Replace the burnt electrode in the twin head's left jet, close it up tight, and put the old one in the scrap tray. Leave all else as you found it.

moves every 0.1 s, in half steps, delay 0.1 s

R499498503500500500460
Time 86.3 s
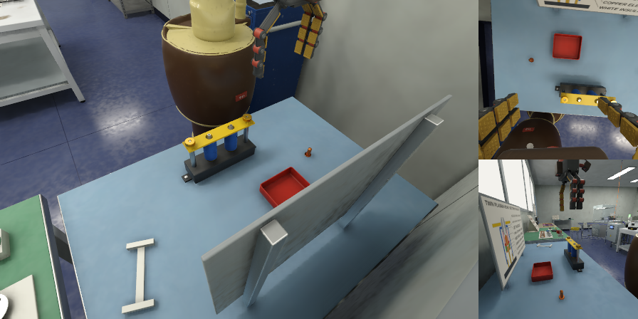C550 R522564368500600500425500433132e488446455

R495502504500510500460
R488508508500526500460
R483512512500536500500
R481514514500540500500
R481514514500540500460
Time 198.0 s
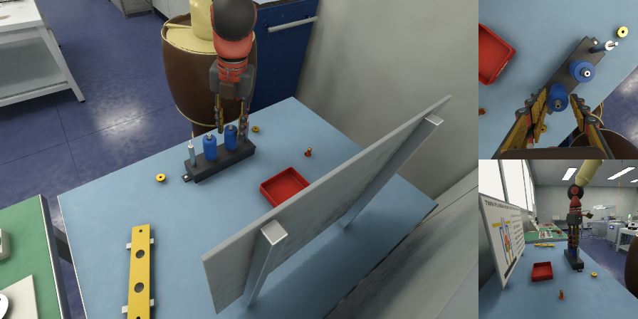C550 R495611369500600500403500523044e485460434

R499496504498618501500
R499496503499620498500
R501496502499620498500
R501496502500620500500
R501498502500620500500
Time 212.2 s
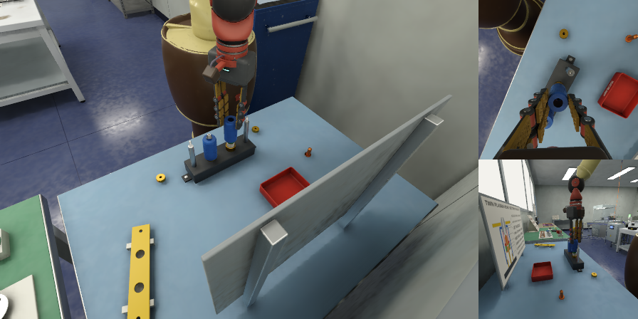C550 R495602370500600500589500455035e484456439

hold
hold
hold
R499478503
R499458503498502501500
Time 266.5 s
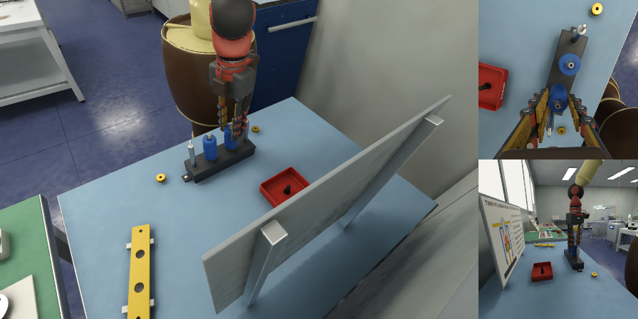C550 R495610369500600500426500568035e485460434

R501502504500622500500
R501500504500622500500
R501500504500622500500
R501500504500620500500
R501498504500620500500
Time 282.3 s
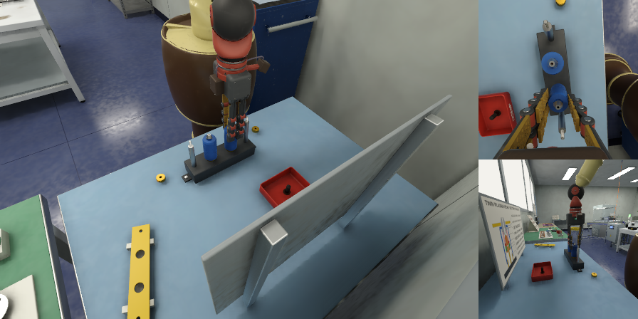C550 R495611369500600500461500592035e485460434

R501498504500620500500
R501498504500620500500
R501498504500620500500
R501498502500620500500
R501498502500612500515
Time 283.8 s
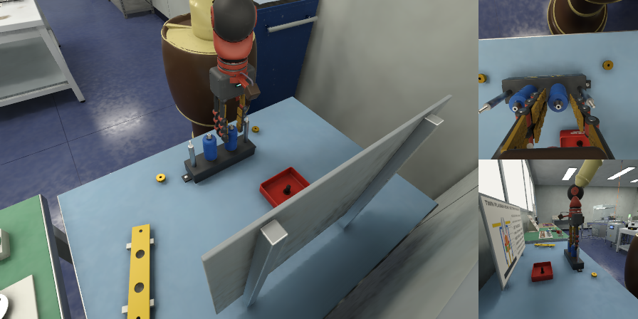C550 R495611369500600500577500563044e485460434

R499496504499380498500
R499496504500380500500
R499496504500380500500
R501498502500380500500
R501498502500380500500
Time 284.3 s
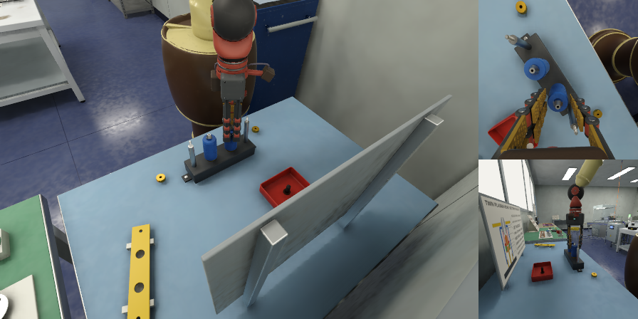C550 R495611369500600500484500599044e485460434

R501498502500380500500
R499496503500380500500
R499496503500380500500
R499496503500380500500
R501496502500380500500
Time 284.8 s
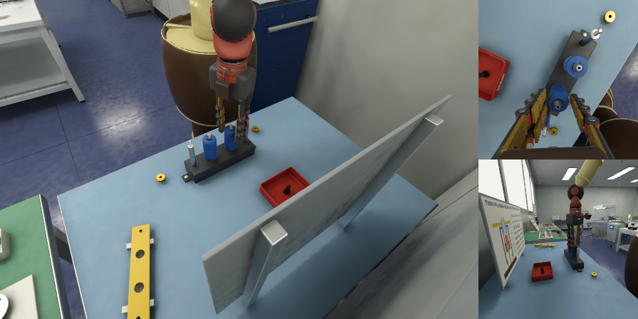C550 R495611369500600500407500536044e485460434

R501496502500380500500
R501496502500380500500
R499498504500380500500
R499498504500380500500
R501496504500380500500
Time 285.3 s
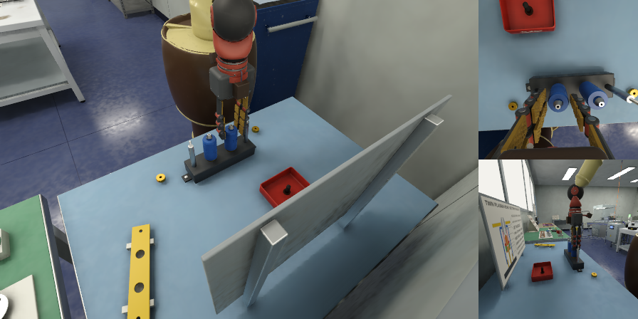C550 R495611369500600500422500437044e485460434

R501496502500380500500
R501496502500380500500
R499498503500380500500
R501496502499380498500
R501496502499382498500
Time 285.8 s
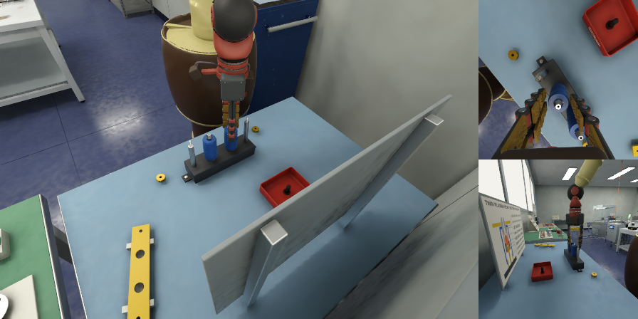C550 R495611369500600500515500401044e485460434

R501496502500382500500
R499496503498380501500
R501498504500380500500
R499498504500388500500
R501498504500426500500
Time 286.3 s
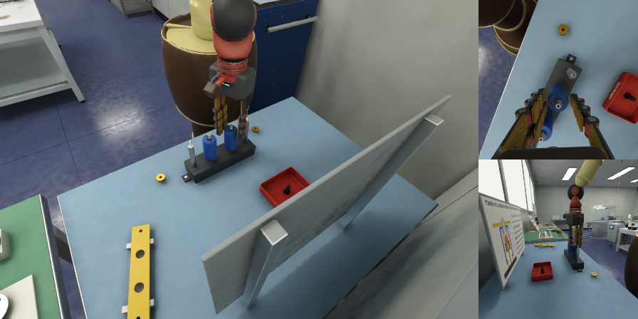C550 R495611369500600500593500463044e485460434

R499496503
R501496502500494500500
hold
R501496502
R499496503500502500482
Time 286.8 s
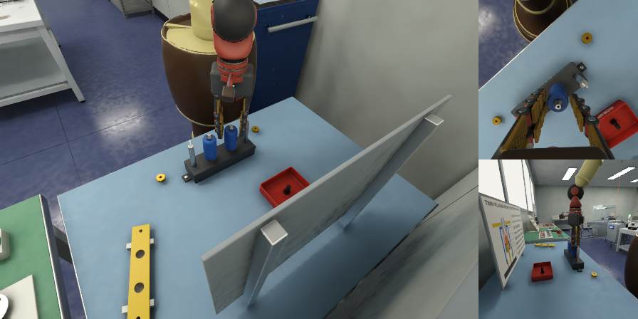C550 R495611369500600500600500495044e485460434

hold
hold
hold
hold
hold
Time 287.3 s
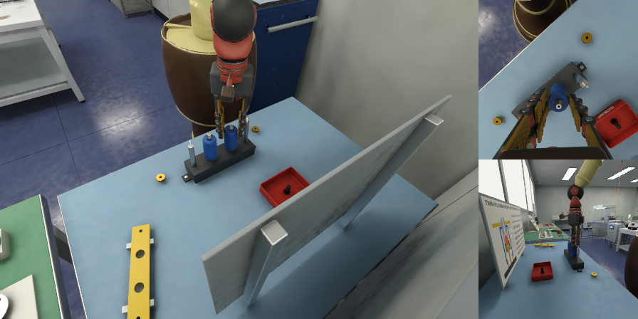C550 R495611369500600500600500495036e485460434

hold
hold
R501496504500524500500
R501498504500568500500
R501498504498604501500
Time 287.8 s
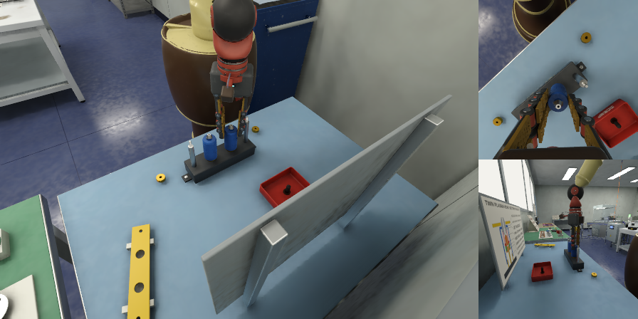C550 R495611369500600500599500490035e485460434

R501498504498618501500
R501498504500620500500
R501498504500620500500
R501498504500620500500
R501498504500620500500
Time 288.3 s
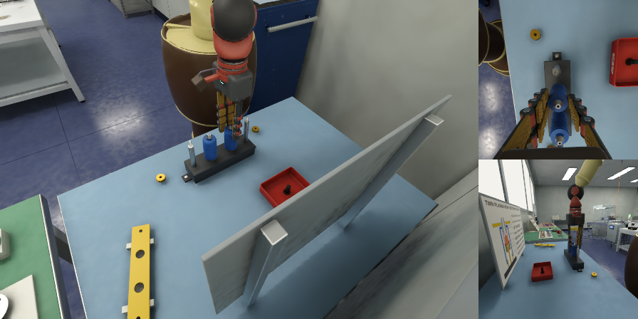C550 R495611369500600500547500412035e485460434

R501498504500620500500
R501498504500620500500
R501498504500620500500
R501498504500620500500
R501498504500622500500
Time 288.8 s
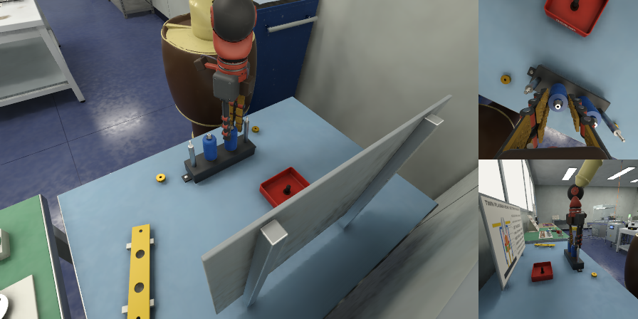C550 R495611369500600500449500414035e485460434

R501498502500622500500
R501498504500600500500
R501496504499554498500
hold
R501496502500506500500
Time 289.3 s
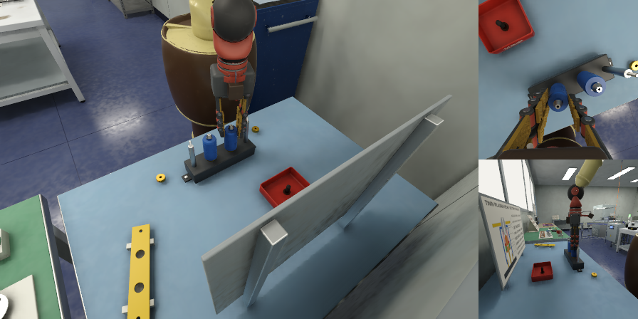C550 R495611369500600500402500480035e485460434

hold
hold
R501496502500504500515
R501496502500504500514
hold
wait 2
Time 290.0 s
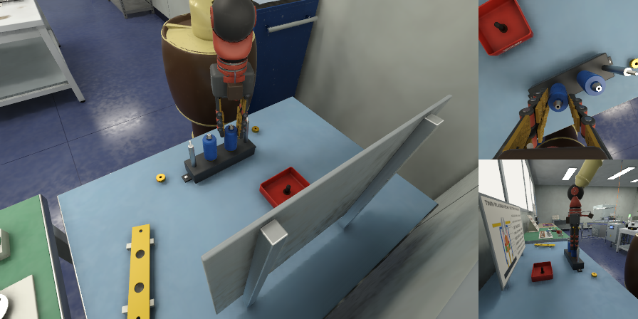C550 R495611369500600500402500482038e485460434

hold
hold
hold
R501480502
R501462502498500501504
R501432502
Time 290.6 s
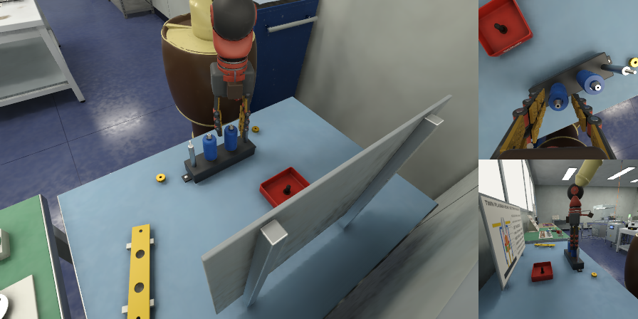C550 R495609369500600500402500483049e485460434

R496416501
R489408485
R479424465502498499500
R466456437
R456488417
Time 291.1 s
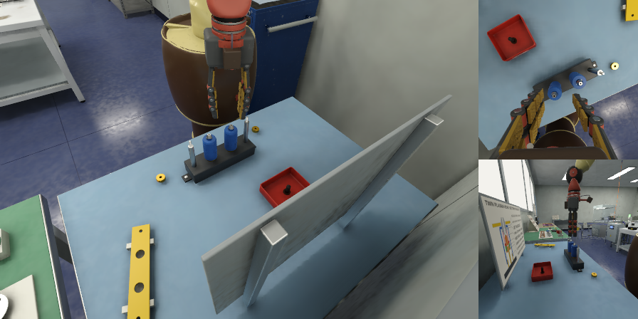C550 R493591365500600499402500482053e482453444

R449516409
R449528409500498500500
R447532410498498501500
R449530411
R450530413
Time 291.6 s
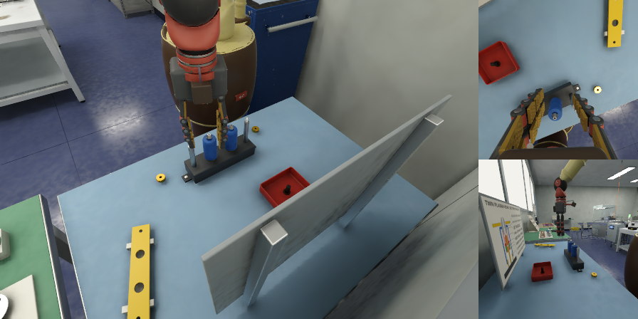C550 R480596341501600501402501481053e478461426

R449532411496498501500
R449532409
R449532411498498501500
R449532411
R449532409
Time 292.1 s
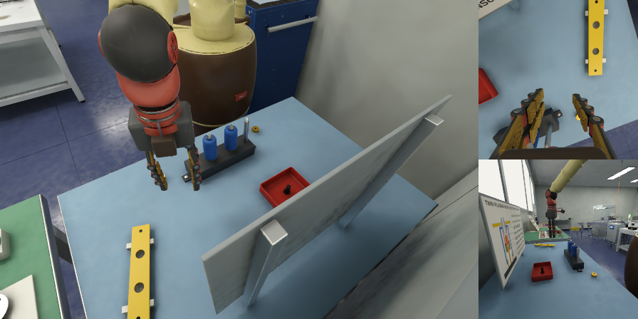C550 R469604321501600501402501480053e473476408

R449532411496498501500
R449532411
R450536413
R452542414498498501500
R458554427
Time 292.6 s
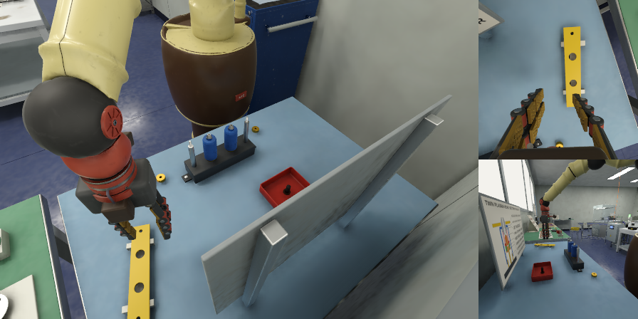C550 R455614296501600501402501479053e466496391

R468562443
R482556468
R492540488
R497518499
hold
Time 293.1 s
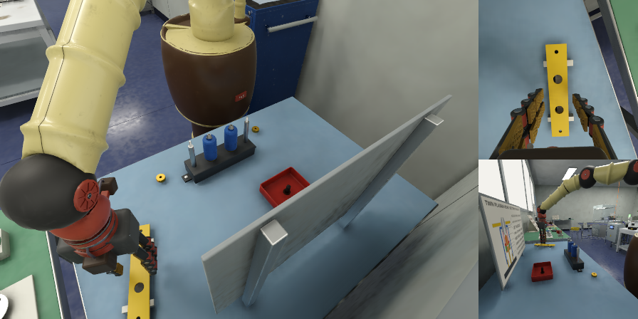C550 R449627285501600501402501478053e462516381

hold
hold
hold
R501512504
R501524504
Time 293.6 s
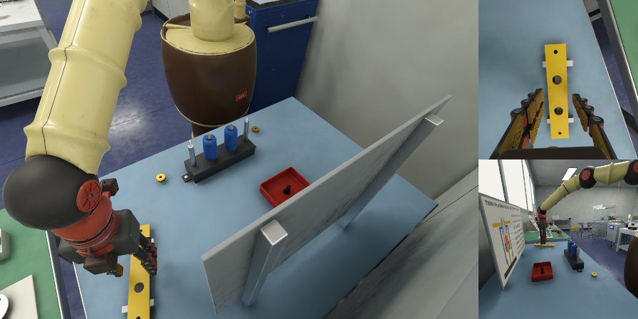C550 R449627285500600500402501478053e462517381

R502532506
R501522504
R501510504
hold
hold
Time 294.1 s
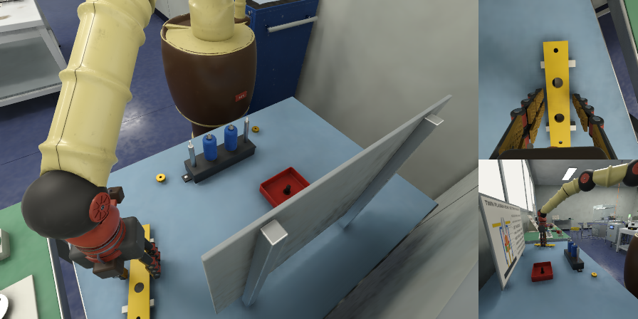C550 R449634285500600500402501478053e462520380

R499496504498500501477
hold
hold
hold
hold
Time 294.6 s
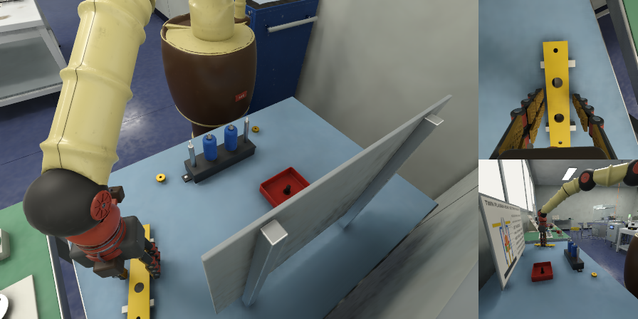C550 R449634285500600499402500478052e462520381

hold
hold
hold
hold
hold
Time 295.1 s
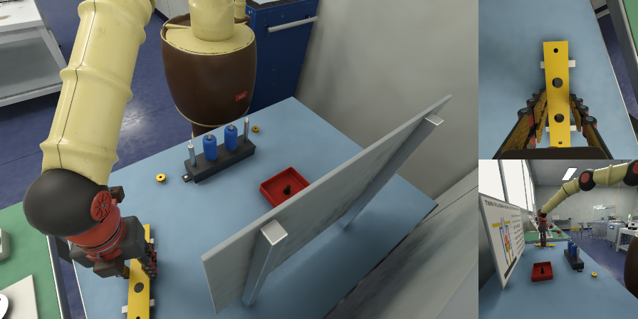C550 R449634285500600500402500478039e462520381

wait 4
R501494504
hold
hold
R499494504
hold
hold
R501480502
R501466502
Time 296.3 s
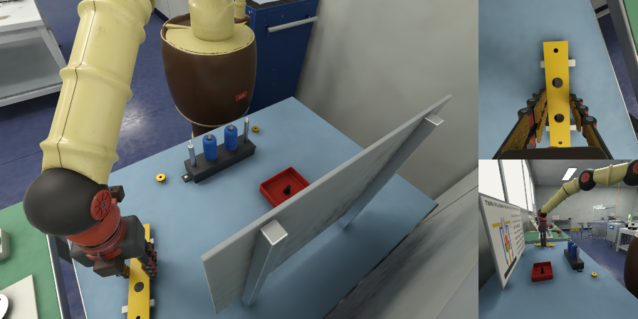C550 R449634285500600500402500478039e462520381

R501454502500500500500
R500458506
R499472504
hold
hold
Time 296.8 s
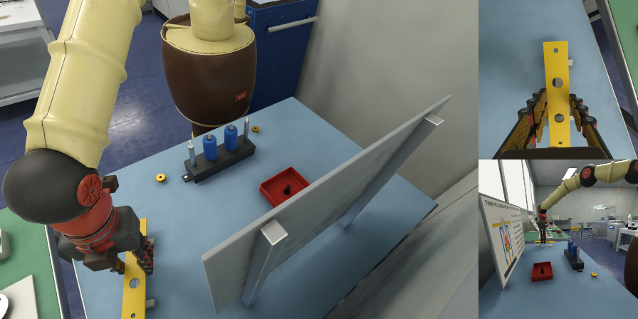C550 R449626285500600500402500478039e462515382

hold
hold
R501476504
R501458504500498500500
R501436502500484500500
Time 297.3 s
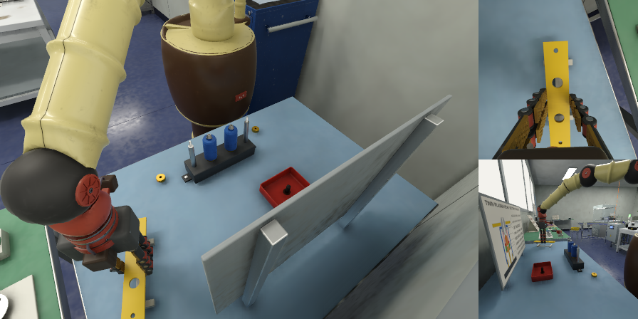C550 R449625285500600500402500478039e462515382

R502428506500470500500
R503422510500462500500
R507422517500460500500
R513432529500460500500
R519440542501460502500
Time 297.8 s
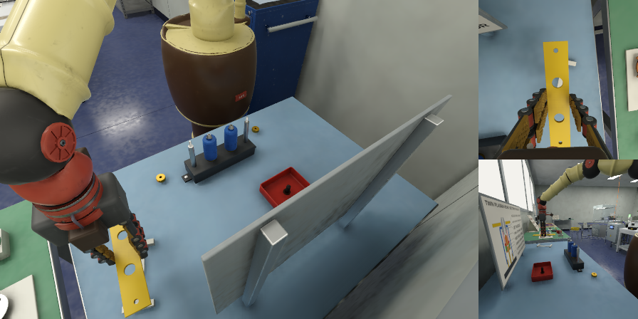C550 R450607287500600499412500452039e463504386

R525454555501462502500
R530464562502462499500
R531478568502460499500
R532486570502460499500
R532492570502460499500
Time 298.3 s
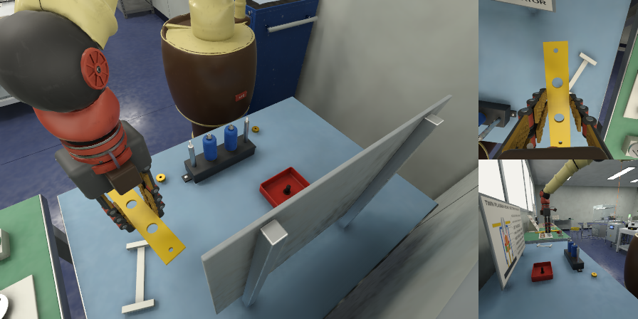C550 R457599301500600499434499425039e467487396

R532492570502460499500
R532492570502460499500
R532490570502462499500
R532490570500462500500
R532490570500460500500
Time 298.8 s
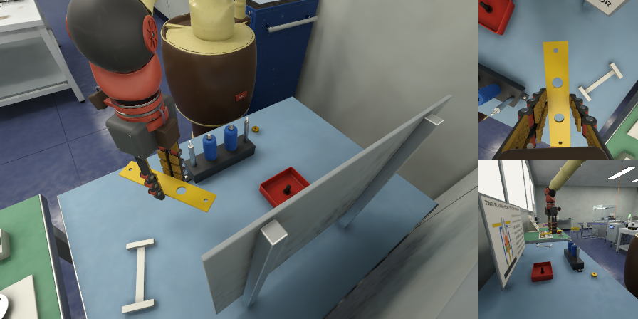C550 R465598317500600500463500407039e471476407

R534492569502460499500
R534492569502460499500
R532492570502460499500
R532492570500460500500
R532492570502462499500
